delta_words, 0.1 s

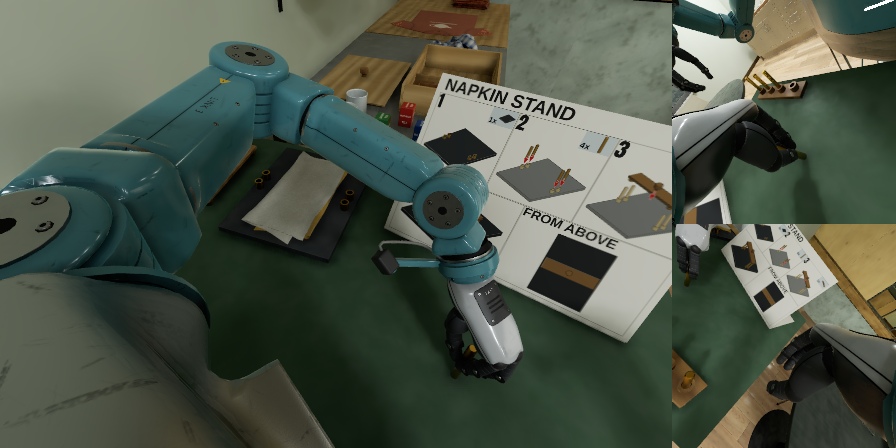R 433 312 -31, 0 100 0, 20 0 98, 30, tips 15 25 124, 21 69 126, 4 70 125. L 167 424 163, 0 100 0, -54 0 84, 1, tips 16 -36 124, 21 -49 124, 4 -56 125. Base. Head 52 46. Camera 479, 0 72 70, 100 0 0

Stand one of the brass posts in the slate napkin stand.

R open 1t500500500m500500500 L right 0 close 1t500495499i500501500m501505498 B500500500 E499500
